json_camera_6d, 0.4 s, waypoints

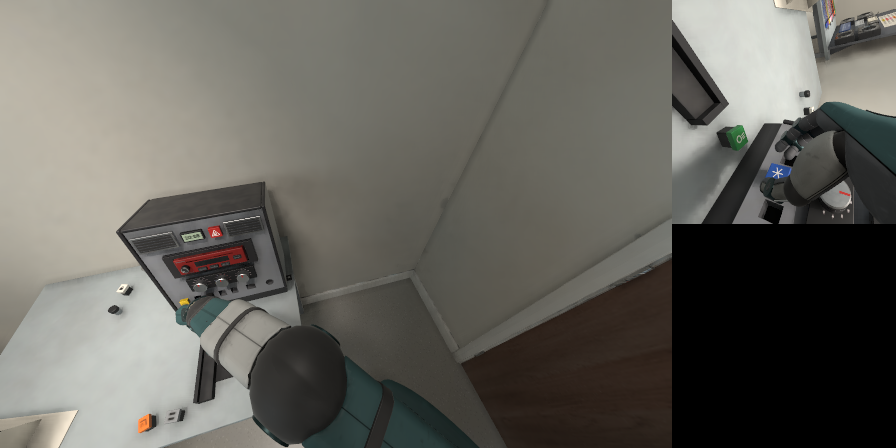R -395 261 686, -2 16 99, -99 14 -4, 36, tips 15 22 124, 21 72 125, 4 73 126. Base. Head 42 48. Camera 790, 0 -67 -74
{"arm": {"position": [-0.395, 0.261, 0.686], "rotation": [0.143, 0.978, -0.152, -0.990, 0.138, -0.040], "gripper": 0.036, "thumb": [0.015, 0.022, 0.124], "index": [0.021, 0.072, 0.125], "middle": [0.004, 0.073, 0.126]}, "base": [0.000, 0.000, 0.000], "head": [0.738, 0.837]}

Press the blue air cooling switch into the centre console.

{"arm": {"position": [-0.393, 0.262, 0.689], "rotation": [0.142, 0.978, -0.152, -0.990, 0.138, -0.037], "gripper": 0.027, "thumb": [0.015, 0.026, 0.124], "index": [0.021, 0.067, 0.125], "middle": [0.004, 0.067, 0.125]}, "base": [0.000, 0.000, 0.000], "head": [0.738, 0.837]}
